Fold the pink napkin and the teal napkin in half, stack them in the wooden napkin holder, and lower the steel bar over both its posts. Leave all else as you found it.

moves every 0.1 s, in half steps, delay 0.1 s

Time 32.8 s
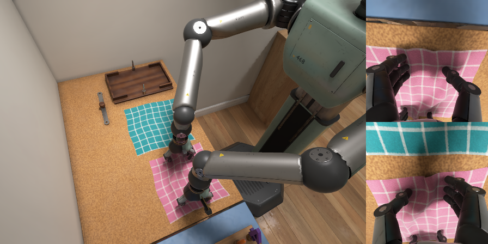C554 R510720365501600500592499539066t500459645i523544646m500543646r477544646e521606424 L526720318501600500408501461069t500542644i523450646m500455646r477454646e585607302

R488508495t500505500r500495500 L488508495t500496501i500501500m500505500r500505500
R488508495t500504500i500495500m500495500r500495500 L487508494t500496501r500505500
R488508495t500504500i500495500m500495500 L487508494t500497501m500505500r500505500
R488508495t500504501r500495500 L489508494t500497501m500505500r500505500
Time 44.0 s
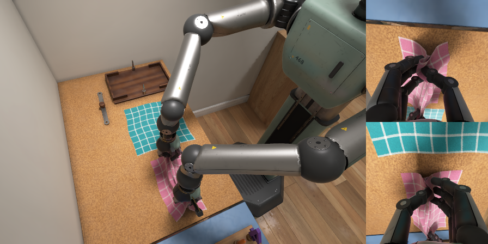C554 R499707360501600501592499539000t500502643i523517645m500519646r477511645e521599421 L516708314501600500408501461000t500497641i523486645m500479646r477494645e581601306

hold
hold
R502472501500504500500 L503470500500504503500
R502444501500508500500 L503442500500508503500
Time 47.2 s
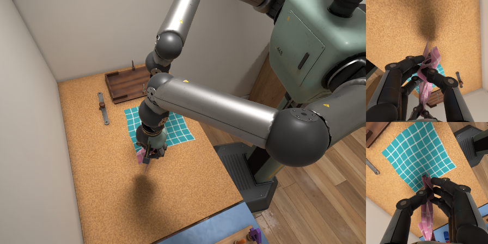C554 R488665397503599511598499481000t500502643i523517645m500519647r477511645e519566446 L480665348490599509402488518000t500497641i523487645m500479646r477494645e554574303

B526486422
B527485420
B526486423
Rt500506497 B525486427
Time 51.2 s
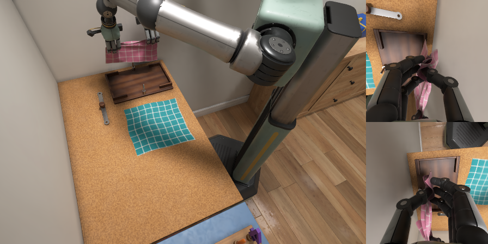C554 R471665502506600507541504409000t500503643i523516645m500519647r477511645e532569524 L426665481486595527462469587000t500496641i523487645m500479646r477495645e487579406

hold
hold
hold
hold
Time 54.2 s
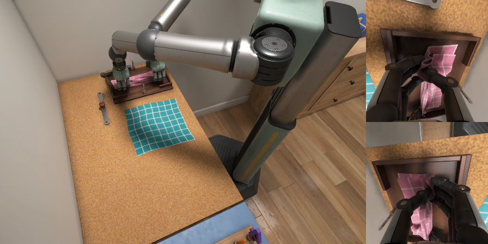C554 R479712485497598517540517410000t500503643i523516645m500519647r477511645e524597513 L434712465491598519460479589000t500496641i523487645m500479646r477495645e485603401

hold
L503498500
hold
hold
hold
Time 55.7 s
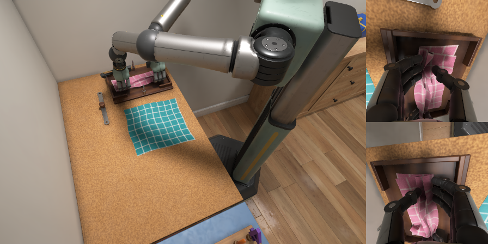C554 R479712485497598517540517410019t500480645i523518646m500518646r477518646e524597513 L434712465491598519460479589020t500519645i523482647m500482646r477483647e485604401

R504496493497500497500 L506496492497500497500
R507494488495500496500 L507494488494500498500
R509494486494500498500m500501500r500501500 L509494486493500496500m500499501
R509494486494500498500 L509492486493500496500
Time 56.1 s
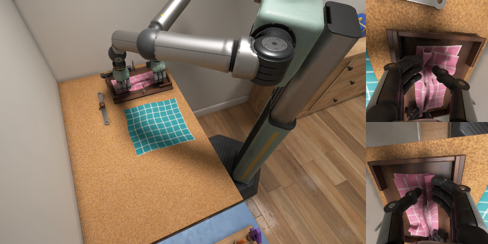C554 R480711483499599515541514410020t500480645i523518646m500518646r477518646e524597513 L435711463493599516460483590020t500520645i523482647m500482646r477482647e485603402

R509492486493502496500t500499500i500501500 L510490485493500496500t500501500i500499500r500499500
R511486481493502496500m500501500r500501500 L511484481493500496500
R513476475493500496500t500497500i500503500m500503500r500503500 L513476475493500496500t500503500i500497500m500498500r500497500
R516468469494500498500 L516468469491500498500
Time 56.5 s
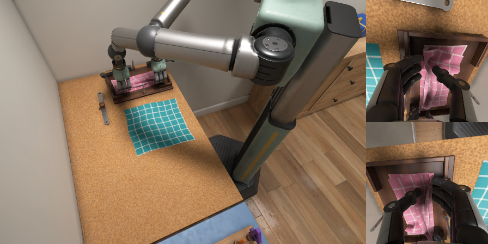C554 R482709479501599510540509409021t500480645i523518646m500519646r477519647e525596515 L436709459495599510459489591022t500520645i523481647m500481647r477481647e485601402

R516456469496500499500t500496500i500504500m500504500r500504500e498474499 L517454467493500496500t500503500i500497500m500497500r500497500
R516440469t500494500i500506500m500506500r500506500 L518440466t500505500i500495500m500495500r500495500
R514432470498500499500t500497500i500504500m500503500r500503500 L517432467t500503500i500498500m500497500r500498500
R516436472t500494500i500506500m500505500r500505500 L514436470t500505500i500495500m500495500r500495500
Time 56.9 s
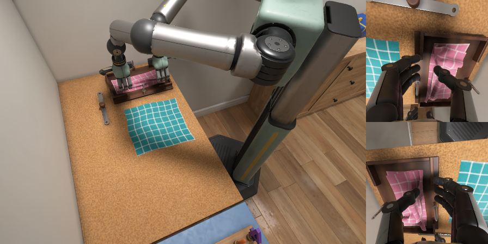C554 R484700473502600507541506409029t500476645i523522646m500523646r477523647e525590515 L439700453497600507459493591028t500523645i523478647m500478647r477478647e482592396

R512452479t500493500i500506500m500506500r500506500 L511450481t500507500i500493500m500493500r500493500
R508478491 L508476491t500507500
R503494500
hold
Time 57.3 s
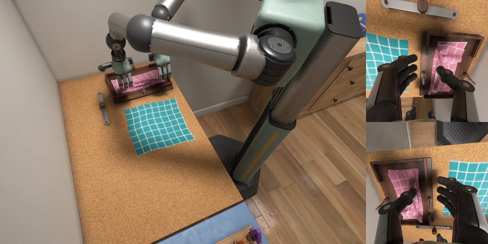C554 R487691469502600507541506409041t500470645i523529646m500529646r477529647e525585515 L441690449497600507459493591040t500530645i523472647m500471647r477472647e481585388

Ri500501500
hold
B500500499
B503500489
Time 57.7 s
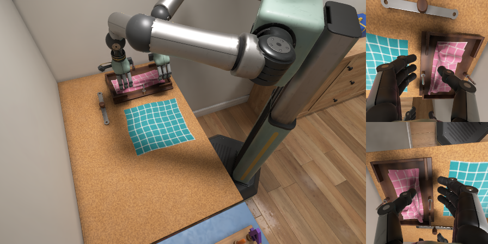C554 R486691469502600507541505409045t500468645i523530646m500530646r477530647e525585515 L441691449497600506459493591045t500532645i523470647m500470647r477470647e481585388

B509500471
B513501456
B514501452
B512500460
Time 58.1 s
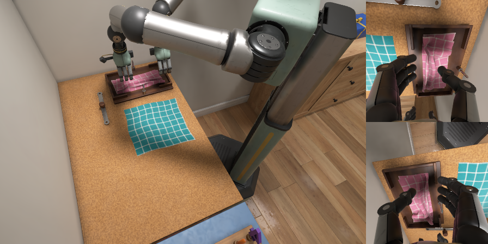C554 R487691481503600507532506405045t500468645i523530646m500530646r477530647e529585522 L440691465498600507468493595045t500532645i523470647m500470647r477470647e476585399

B508500477
hold
L505494491502500501500
hold
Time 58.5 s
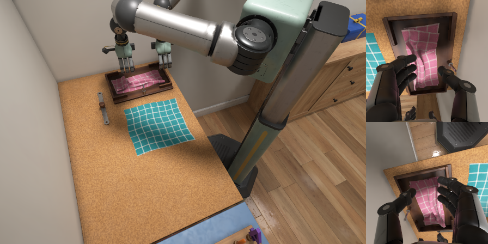C554 R488691489503600506526505404045t500468645i523530646m500530646r477530647e534585529 L441691476498600506474493596045t500532645i523470647m500470647r477470647e471585410

R500500500
hold
hold
hold
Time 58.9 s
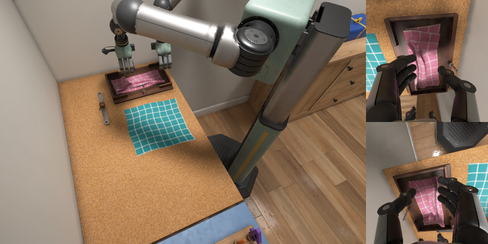C554 R488691489503600506526505404045t500468645i523530646m500530646r477530647e533585528 L440691476498600507474493596045t500532645i523470647m500470647r477470647e471585410

hold
hold
R500502500 L501502498t500499500i500501500m500501500r500501500
R483520504497494500500t500501500 L490522497497494500500
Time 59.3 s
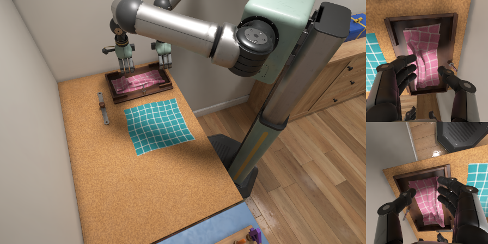C554 R488691489503600507526505404045t500468645i523530646m500530646r477530647e533585528 L441691476498600507474493596045t500532645i523470647m500470647r477470647e471585410

R465542507494490501500i500499500m500499500r500499500 L480544493493486499500t500498500i500502500m500502500r500502500
R451558512492486501500t500503500r500498500 L471560491490480500500t500497499m500502499r500502499
R447566511492484501500t500501500r500499500 L466568490489478501500t500494499i500504499m500504499r500504499
R461564509493488502500 L474568491490484502500t500499500i500501500m500501500r500501500
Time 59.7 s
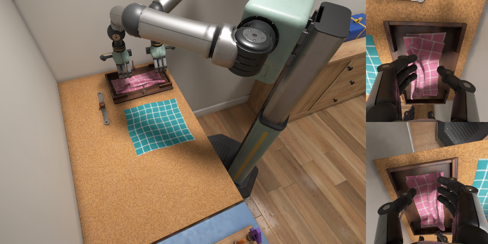C554 R479701490503600502534501406043t500469645i523530646m500530646r477529647e532591525 L435701474498600501463498593041t500530645i523471647m500472647r477472647e473592416

R478558505496494502500 L487560494496490502500t500497500i500503500m500502500r500502500e528570547
R493548502 L498548496t500501500i500499500m500499500r500499500e521560531
R501538498 L503538497t500501500
R503526497 L503526497i500499500
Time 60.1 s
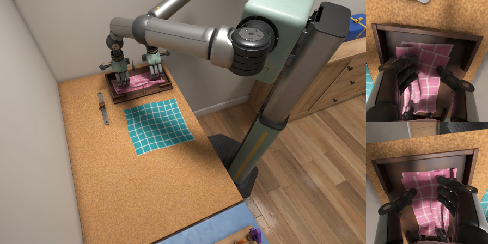C554 R475713491503600500538499408043t500469645i523530646m500529646r477529647e529600519 L432714473498600498457501590038t500528645i523473647m500473647r477473646e478605424

R503516500499500502500 L504516498
R502508501
Rr500501500
L504504498t500501501m500501500
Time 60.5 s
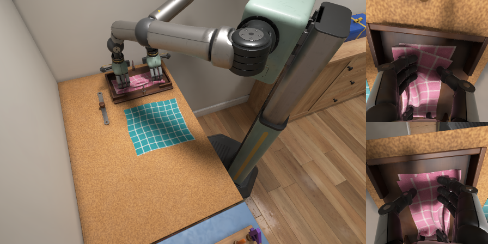C554 R475716491502600499538498408042t500469645i523530646m500529646r477529646e529603518 L432716473498600498457501590039t500529644i523472647m500472646r477472646e480609426

Lr500500501
Rt500497500i500502500m500502500r500502500 Lt500503501i500497500m500498500r500498501
R504502498t500495500i500503500m500503500r500504500 L505504494499498502500t500505501m500497500r500497501
R505502497t500496501i500502500m500502500r500503500 L505504491499496502500i500498500m500498500
R505502494500498500500t500492501i500505500m500505500r500507501 L505504488498494499500t500508501i500496500m500496500r500493501
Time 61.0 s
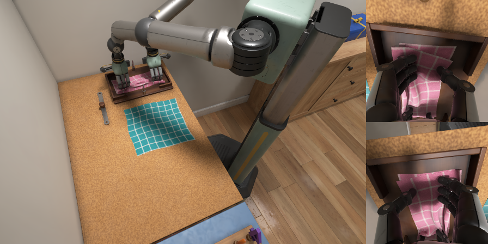C554 R475716491502600499538499408045t500468644i523531646m500531646r477531646e529603518 L432716473497600498457501590042t500530645i523470647m500471646r477472646e480609426

R505502494t500494501i500503500m500503500r500505501 L503504487498494499500t500506501i500499500m500499500r500494501
R508502494t500491500i500507500m500507500r500508500 L503504487500494500500t500508500i500496500m500496500r500491500
R508502494t500494500i500502500m500502500r500506500 L503504487499494502500t500506500i500499500m500498500r500494500
R506502492t500491500i500504500m500504500r500510500 L503504487497494500500t500509500i500496500m500495500r500490500
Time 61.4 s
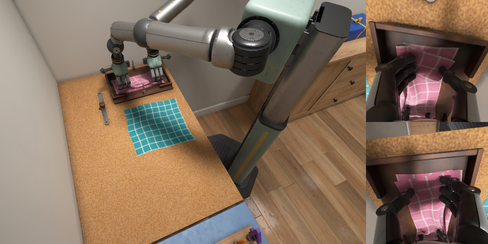C554 R475716490502600499539499408054t500463645i523535646m500535646r477535646e530603519 L432716471497600498453500588049t500535645i523468647m500468646r477468646e478608424

R506502492i500502500m500502500 L503504487498494499500t500506500i500498500m500497500r500492501
R508500494t500490500i500506500m500506500r500511500 L503504484500494500500t500509500i500494500m500494500r500489501
R508500494t500492500r500507500 L503504484499494502500t500507500i500497500
R505502494t500490500i500507500m500507500r500509500 L503502484497494500500t500507500i500493500m500492500r500487500
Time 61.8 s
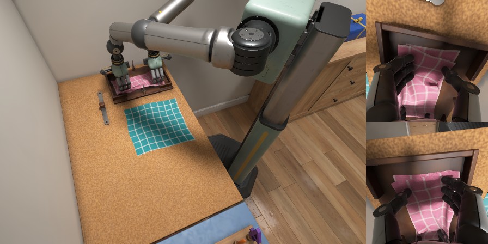C554 R476716489502600499539499408065t500456645i523539646m500539646r477543646e530603519 L432716469498600498449501586059t500541645i523464647m500464646r477464646e477608422

R505500494500498500500m500504500 L503502487498494499500t500504500i500495500
R508500494t500490499i500508500m500508500r500509500 L503502487500494500500t500504500i500494500m500491500r500486500
R508500494t500491499i500509500m500509500r500511499 L503502487t500508500i500492500m500488500r500485499
Ri500508500 L503502490499496502500t500513500i500488500m500484500r500482499
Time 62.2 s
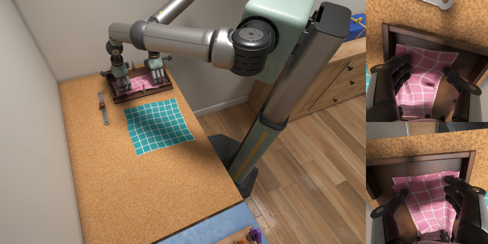C554 R477716487502600499540499408079t500448645i523545646m500545646r477549646e530603519 L432716467498600497446501584069t500544645i523459647m500458646r477455646e476608420

R503496497t500495500i500506500m500506500r500507500 L504498495t500514500i500489500m500485500r500483499
R503476500t500501500i500504500r500503500 L504478495500500500500t500516500i500490500m500486500
R504450498t500505501i500500501m500500501r500499501 L505450494t500502500i500496500m500493499r500498500
R508424491t500506501i500497500m500498500r500494501e501448511 L509422486t500496500i500501500m500496499r500509501
